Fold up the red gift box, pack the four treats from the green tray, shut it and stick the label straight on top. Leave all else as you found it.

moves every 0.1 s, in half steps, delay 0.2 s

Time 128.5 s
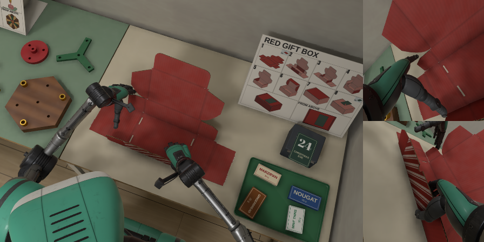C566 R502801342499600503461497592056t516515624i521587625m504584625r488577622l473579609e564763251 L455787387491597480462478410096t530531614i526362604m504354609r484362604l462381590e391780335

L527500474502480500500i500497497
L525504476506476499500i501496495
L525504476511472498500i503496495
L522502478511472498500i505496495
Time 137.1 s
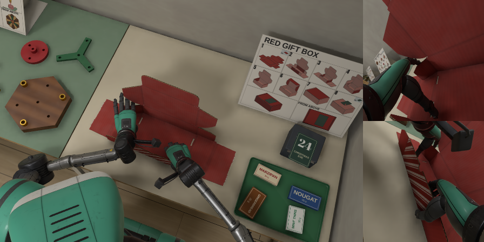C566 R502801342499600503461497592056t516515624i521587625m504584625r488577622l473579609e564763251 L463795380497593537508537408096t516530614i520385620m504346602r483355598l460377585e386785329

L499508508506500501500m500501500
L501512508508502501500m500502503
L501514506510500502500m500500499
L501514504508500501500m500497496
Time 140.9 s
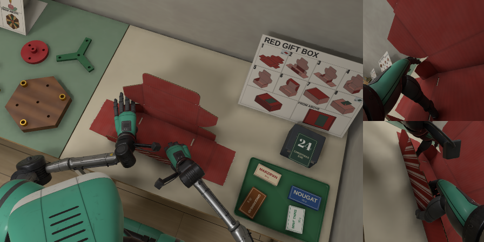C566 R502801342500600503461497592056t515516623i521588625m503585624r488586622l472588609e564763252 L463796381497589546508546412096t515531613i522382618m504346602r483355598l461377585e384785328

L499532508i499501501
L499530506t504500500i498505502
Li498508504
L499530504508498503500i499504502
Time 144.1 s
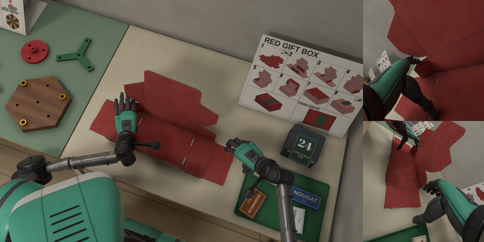C566 R556784339491598516439482577084t516498625i521597625m504596625r488596622l473594607e571738232 L464796381497590544508544410096t514531613i521376615m504346602r483355598l461377585e384785328

Rt553572469i505537480m500540490r497534488l493517490
Rt521582454i504532477m500544479r495540480l489523484
Rt489566458m500531480r496531481l491519484
Rt479538476i501509491m500515488l493514486
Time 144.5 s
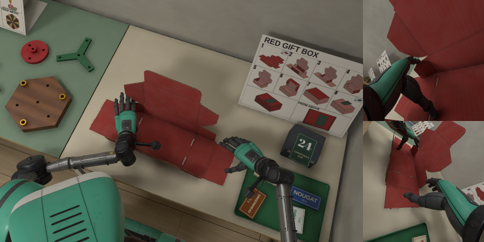C566 R556784339491598516439482577055t578566598i525635607m504636616r485628612l467608600e571738232 L464796381498590544508544410096t515531613i521376615m504346602r483355598l461377585e384785328

Rt487513492i501504496m500503498
Rt494498505i502497502m500477516r500491507l498503496
Rt493489514i503486513m501420518r503445522l502480512
Rt486482517i503480516m501393479r506402497l511436509
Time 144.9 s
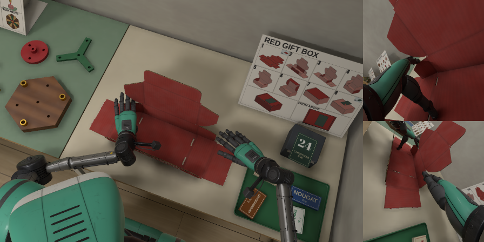C566 R556784339491598516439482577027t558602576i527641600m504647609r483642602l461619590e571738232 L464796381498590544508544410096t515531613i521376615m504346602r483355598l461377585e384785328

Rt478481513i502480513m501417443r507408455l517419477
Rt481488506i500483509r501447441l513442452
Rt490493502i500490504r499488461l507479457
Rt496497501i499495501m500501493r502500489l503500480
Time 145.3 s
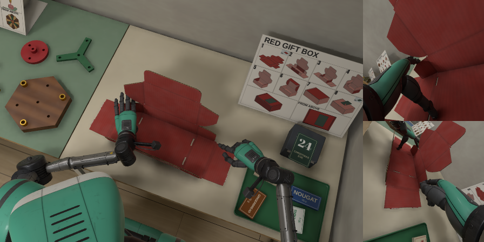C566 R556784339491598516439482577000t534581594i529611622m505540568r489536568l477536566e571738232 L464796381498590544508544410096t514531613i521376615m504346601r483355598l461377585e384785328

Rt500497502i500497500m500500497r501501494l501501494
R508512522498492502500t499499500i500503498e499534528
R521528556497478504500t500499500i501505497m500500499e490586581
R524540585499466504500i501506497
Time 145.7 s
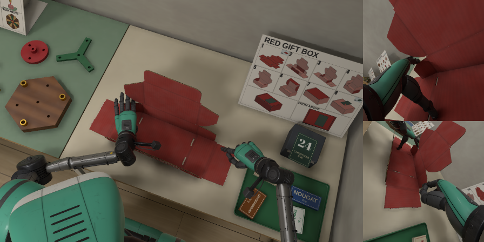C566 R557785340490598515438482576000t533578595i528604625m505540564r490537560l478537555e571741234 L463796381498590544508544410096t515531613i521376615m504346601r483355598l461377585e384785328

R518540595499462504500i501505497
R507530589498462502500
R496520579498466500500
R486514558500474498500i500504497
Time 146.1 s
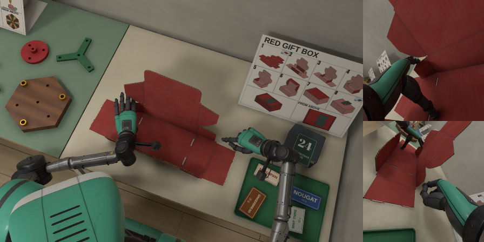C566 R560792357483598511422480559000t533578595i528606624m505540564r490537559l478538554e566757261 L464796381497590544508544410096t514531613i521376615m504346601r483355598l461377585e384785328

R476512532500484498500i500504497
R469508503i500504497
R465506480500504498500i501504497
R466502462500510500500i501504497
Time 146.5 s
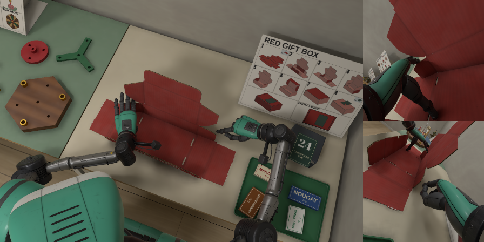C566 R555794364483598509414481548000t533578595i528606624m505540564r490537559l478538554e562758273 L464796381498590543508544410096t514531613i521376615m504346601r483355598l461377585e384785328

R466498453500516500500i501504497
R461498455500520500500i501504497e525492415
R454498459500522502500i501505496
R449500469500522502500
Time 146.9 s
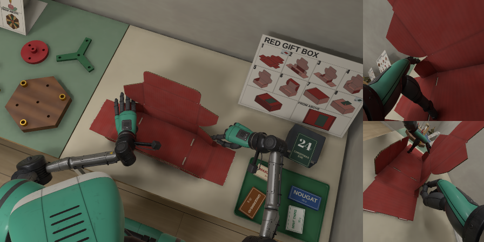C566 R548794355485598511420481557000t533578595i528605624m505540564r490537559l478538554e566759257 L464796381498590543508543410096t514531613i521376615m504346601r483355598l461377585e384785328

R443498478500524502500i502505495
R439498489500526502500i502504496
R437498501500526502500i502504497
R441502514500526500500i501506497
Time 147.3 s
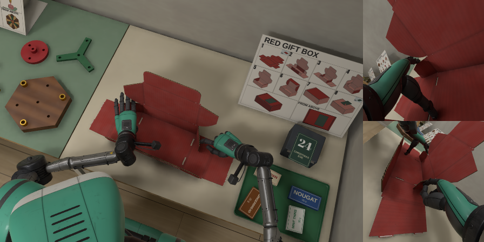C566 R537793350487598513431481570000t533578595i529609620m505540564r490537559l478538554e568755245 L464796381498590543508543410096t514531613i521376615m504346601r483355598l461377585e384785328

R445502523500526500500i501508497
R454502529500526500500i500501500
R460502533500526502500i500499501
R484500520500512502500i500497502
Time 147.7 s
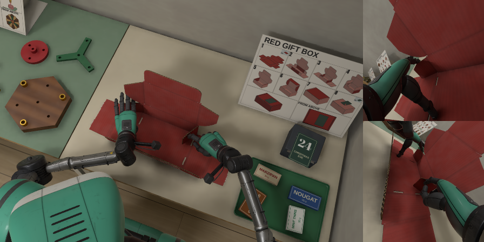C566 R526793353489598516445481581000t533578595i530614618m505540564r490537559l478538554e568756246 L464796381497590543508543410096t514531613i521376615m504346601r483355598l461377585e384785328

R522494492500488500500
R557490467500474500500i500500501
R571492456500472500500i499500501
R569496445500482500500i499499501
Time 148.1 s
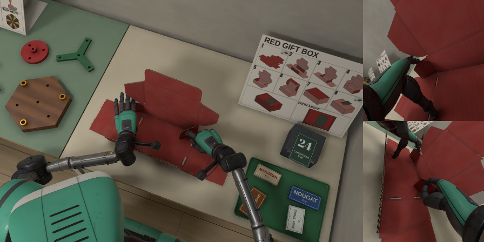C566 R528792352489598515443481580000t533578595i530611620m505540564r490537559l478538554e569755245 L464796381498590543508543410096t515531613i521376615m504346601r483355598l461377585e384785328

R561500432500496500500
R547502417500510500500
R534506409498520502500e502328421 Le489504492
R524508419498524502500e487340445
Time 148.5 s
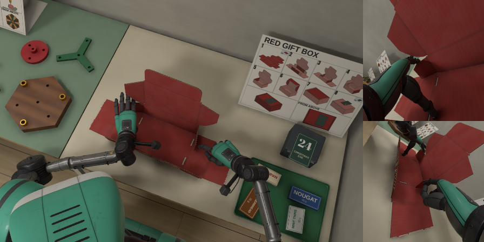C566 R540791338488598516439480577000t533578595i529610621m505540564r490537559l478538554e571739231 L464796381498590543508543410096t514531613i521376615m504346601r483355598l461377585e384785328

R518504454
R507504485498506500500
hold
Lt504501500
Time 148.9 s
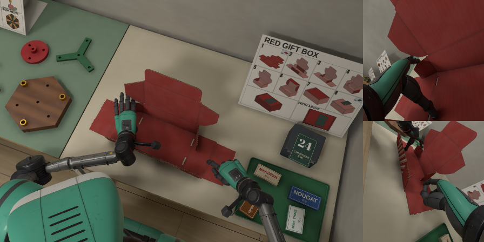C566 R543792327490598517448480583000t533578595i529610621m505540564r490537559l478538554e569717223 L463796381498590543508543410096t515531613i521376615m504346601r483355598l461377585e384785328

Lt504501500i501511506
Li501512507
hold
hold
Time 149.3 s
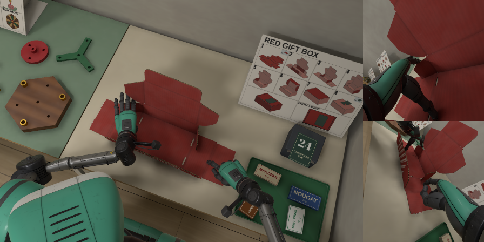C566 R543792327490598516448481583000t533578595i529610621m505540564r490537559l478538554e569717223 L463796382498590544508544411096t515533612i521379617m504346601r483355598l461377585e384785328

hold
R501502504
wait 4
L498532502507500505500
L498530500511500506500
L498528500513500506500
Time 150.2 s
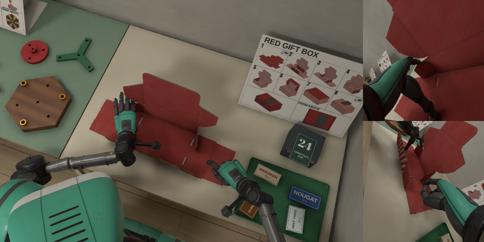C566 R543792327490598516448481583000t533578595i529610621m505540564r490537559l478538554e569717223 L463796382498589545508545411096t515533612i521381618m504346601r483355598l461377585e384785328

L500530500t501497503
Lt502495504
Lt504494504
Lt504493504
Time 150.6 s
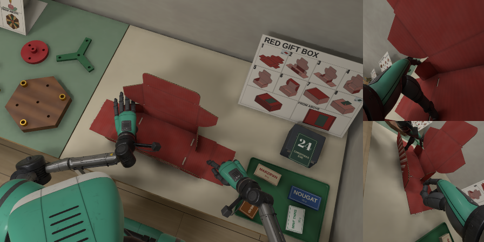C566 R543792327490598516448481583000t533578595i529610621m505540564r490537559l478538554e569717223 L463795381497588547508547412096t515533612i521384620m504345601r483355598l461377585e384785328

hold
Lt504495504
Lt504496503
hold
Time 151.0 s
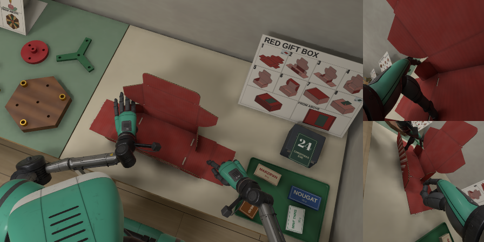C566 R543792327490598516448481583000t533578595i529610621m505540564r490537559l478538554e569717223 L463796381497588547508547412096t515532613i521384620m504345601r483355598l461377585e384785328

hold
R494504544500492500500 L497530504510498504500
R489506583500486500500
R483510595500486502500
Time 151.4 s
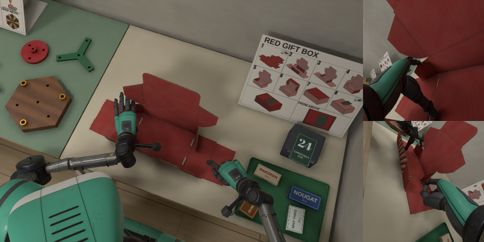C566 R543792327490598516448481583000t533578595i529610621m505540564r490537559l478538554e570721225 L463795381497588547507547412096t515532613i521384620m504345601r483355598l461377585e384785328

R476508581500488500500
R459504560
R450504544
R443506533500506500500
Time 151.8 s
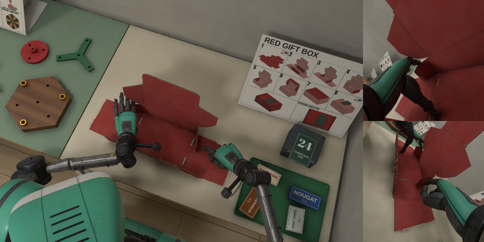C566 R539793344487598515440480578000t533578595i529610621m505540564r490537559l478538554e570749238 L463795381497588547508547412096t515531613i521384620m504345601r483355598l461377585e384785328

R442508530500512500500
R447508533500516500500
R455508539500518500500
R466508541500520500500
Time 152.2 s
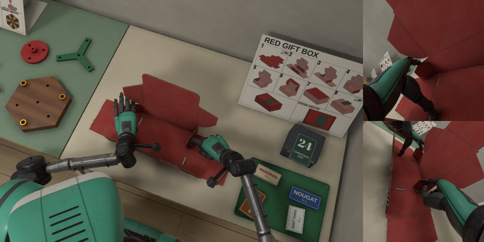C566 R527794350489598515444481581000t533578595i528609621m505540564r490537559l478538554e568755244 L463795381497588547508547412096t515531613i521384620m504345601r483355598l461377585e384785328

R477508541500520500500
R487506526i500501500
R496504513500506500500
hold
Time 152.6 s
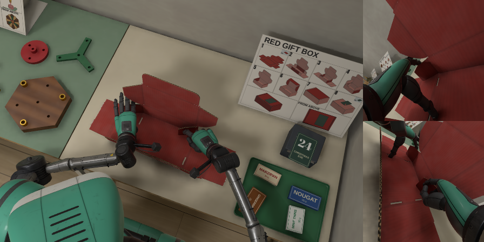C566 R521795358491598517455481587000t533578595i529609621m505540564r490537559l478538554e565760250 L463795381497588547508547412096t515531613i521384620m504345601r483355598l461377585e384785328

hold
Ri500501500
Ri500502500
R501504504
R503506507
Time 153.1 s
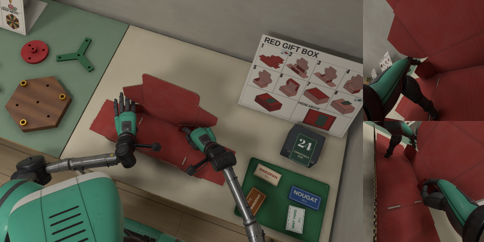C566 R521795358491598517456481588000t533578595i529609622m505540564r490537559l478538554e565761250 L463795381497588547508547412096t515531613i521384620m504345601r483355598l461377585e384785328

hold
hold
hold
R518494481500488500500i500500499
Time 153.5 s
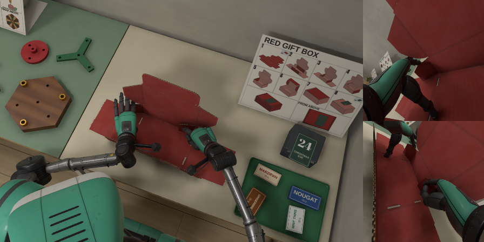C566 R521796359491598517456481588000t533578595i529611622m505540564r490537559l478538554e565761251 L463795381497588547508547412096t515531613i521384620m504345601r483355598l461377585e384785328

R534488459500478500500
R553484451500476500500i500501499
R559486454498478500500
R566490449498486500500i499500500
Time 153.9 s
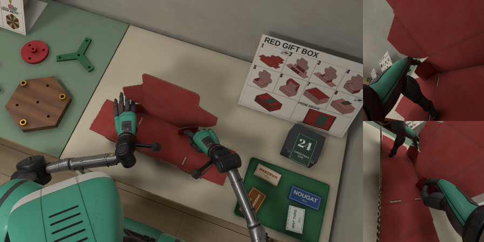C566 R527794352489598516446480582000t533578595i529610621m505540564r490537559l478538554e568755244 L463795381497588547508547412096t515531613i521384620m504345601r483355598l461377585e384785328

R564496438i500499500
R554500422500504502500
R540502412500508502500
R523506405498508500500e487328445
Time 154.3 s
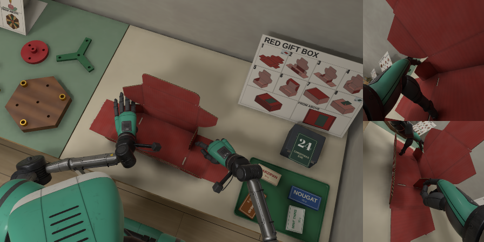C566 R539792339488598516443480579000t533578595i529610621m505540564r490537559l478538554e571739231 L463795381497588547508547412096t515531613i521384620m504345601r483355598l461377585e384785328

R511508402498508500500
R495510404498508502500
R477510413498506502500e462444440
R460512436e473474457
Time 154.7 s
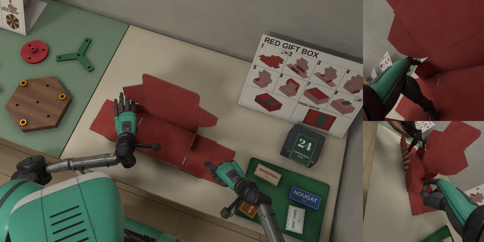C566 R542793321490598517447480582000t533578595i529610621m505540564r490537559l478538554e566710220 L463796381497588547508547412096t515531613i521384620m504345600r483355598l461377585e384786328

R456510464e486490475
R464510498e503506505
R477506526498496502500
R492504547498492502500
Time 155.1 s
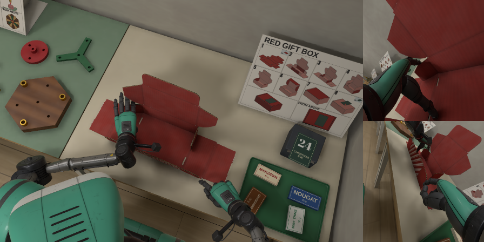C566 R534794309490598517448480583000t533578595i529610621m505540564r490537559l478538554e563707214 L463795381497588547508547412096t515531613i521384620m504345600r483355598l461377585e384785328

R506498558500488500500
R513496563500484500500
R511494563500480500500i499499501
R503494565500478500500
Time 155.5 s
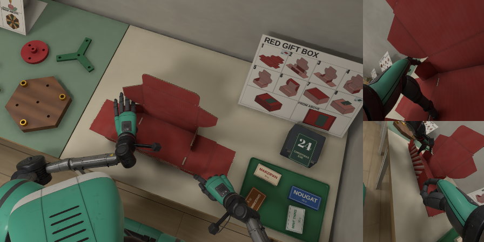C566 R533795318489598516443481580000t533578595i529609621m505540564r490537559l478538554e568715221 L463795381497588547508547412096t515531613i521384620m504345600r483355598l461377585e384785328

R493494564500476500500
R481496562500476500500i500504499
R470496556500474500500
R457498547500472500500i500505498e494596560
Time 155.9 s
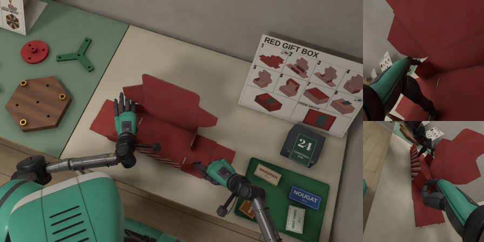C566 R533793330486598513431481570000t533578595i528606623m505540564r490537559l478538554e571735230 L463795381497588547508547412096t515531613i521384620m504345600r483355598l461377585e384785328

R451500536500470500500
R447506523500472500500i501504498
R447508515500472500500
R451514503500474500500
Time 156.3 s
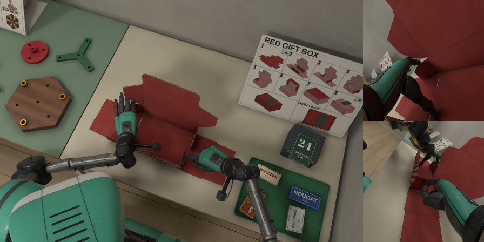C566 R523793338483598510417480552000t533578595i528610621m505540564r490537559l478538554e570751242 L463795381497588547508547412096t515531613i521384620m504345600r483355598l461377585e384786328

R458516497500478500500
R476512498500486500500
hold
Ri501500500
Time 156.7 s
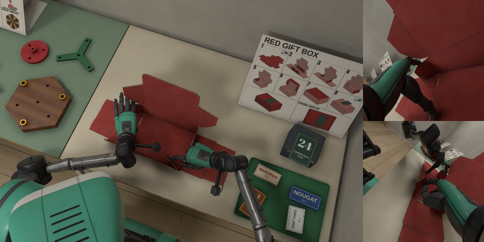C566 R514795338482598508410480540000t533578595i528612621m505540564r490537559l478538554e568757247 L463795381497588547508547412096t515531613i521384620m504345600r483355598l461377585e384786328

hold
R504500503500502500500i501499501
R524490500500514500500
R547480496498526500500
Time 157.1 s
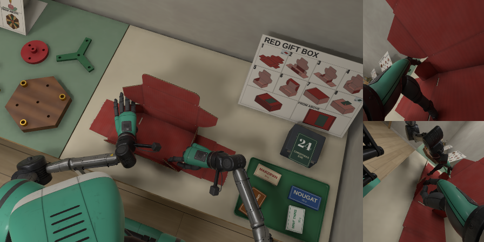C566 R514795338482598508410480539000t533578595i529612621m505540564r490537559l478538554e568757247 L463795381497588547508547412096t515531613i521384620m504345600r483355598l461377585e384786328

R562478484498534500500
R558482470500534500500i501499500
R541490450500532500500i500499500
R519498436500528500500
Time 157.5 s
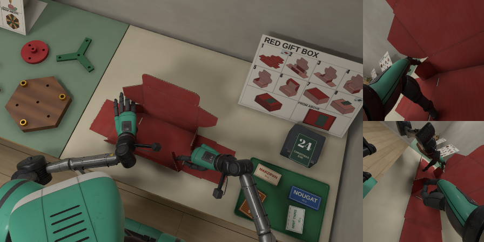C566 R523791335484598510419481555000t533578595i529611621m505540564r490537559l478538554e571745236 L463795381497588547508547412096t515531613i521384620m504345600r483355598l461377585e384786328

R492504432500522500500i499500500
R468508438498518500500
R456508460498512500500
R454506484500506502500
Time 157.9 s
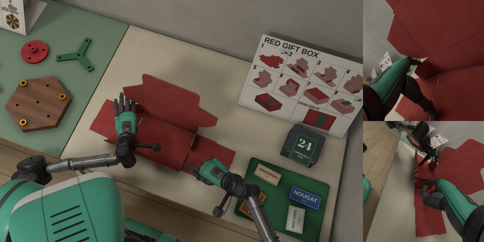C566 R525791322486598514430481569000t533578595i529610621m505540564r490537559l478538554e570718224 L463795381497588547508547412096t515531613i521384620m504344600r483355598l461377585e384786328

R464504508500502502500
R477504524
R494504535
R506502538500502500500
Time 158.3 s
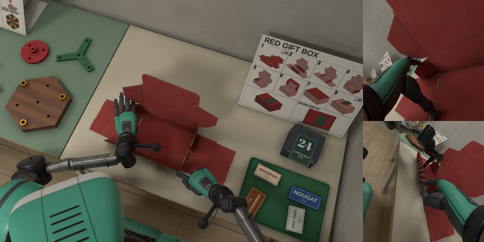C566 R517792319487598514433481572000t533578595i529609622m505540564r490537559l478538554e570718226 L463795381497588547508547412096t515531613i522384620m504344600r483355598l461377585e384786328

R508502526
R506502511
R512500492
R522496478
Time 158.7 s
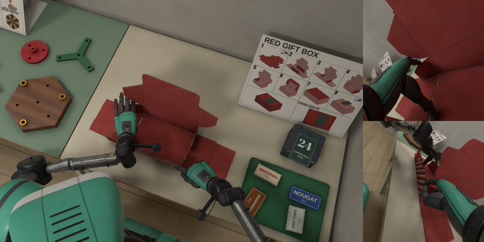C566 R517792324487598514434480572000t533578595i529610622m505540564r490537559l478538554e571726227 L463795381497588547508547412096t515531613i521384620m504344600r483355598l461377585e384786328

R540494481498500498500
R554494493
R568498516499500496500
R577502538499502494500
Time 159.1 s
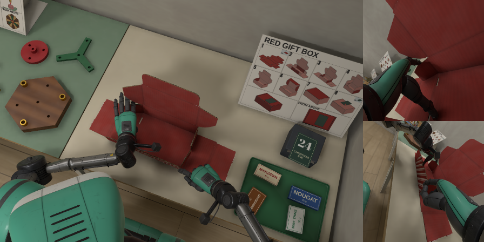C566 R523791321488598514434481572000t533578595i529610622m505540564r490537559l478538554e569715224 L463795381497588547508547412096t515531613i522384620m504344599r483355598l461377585e384786328

R577506556499502492500
R578510566500502490500
R577510570500504488500
R573508568500504488500
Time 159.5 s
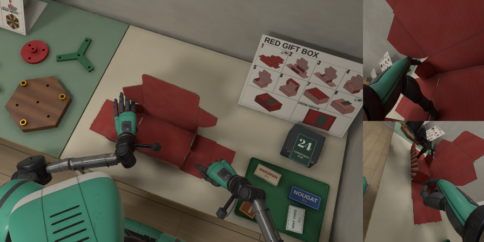C566 R538791328492599514433484573000t533578595i529610622m505540564r490537559l478538554e571727227 L463795381497588547508547412096t515531613i522384620m504344599r483355598l461377585e384786328

R547504547
R519502522499502496500
hold
hold
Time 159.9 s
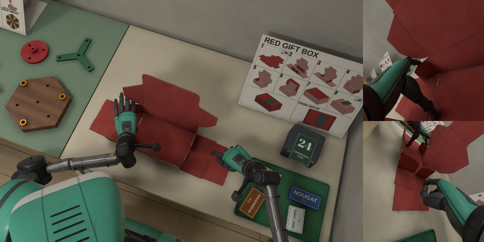C566 R550792339498599514434488574000t533578595i529610622m505540564r490537559l478538554e571743233 L463796381497588547508547412096t515531613i521384620m504344599r483355598l461377585e384786328

hold
hold
Rt500498502i499500500
Rt499484516i496499501m500500502
Rt494458529i491498502m501501505r500500501l500500501
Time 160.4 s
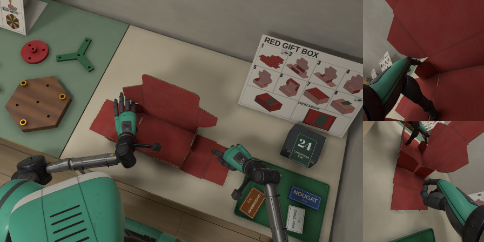C566 R550792339499599514434489574000t533577596i528610622m505540564r490537559l478538554e571742233 L463795381497588547508547412096t515531613i521384620m504344599r483355598l461377585e384786328

Rt489432528i491496502m501502507r500502505l500501503
Rt486426514i492496502m501501506r500501505l501500503
Rt487448502i494497501m500503506r500501504l501501504
Rt492472496m500502504r500502504
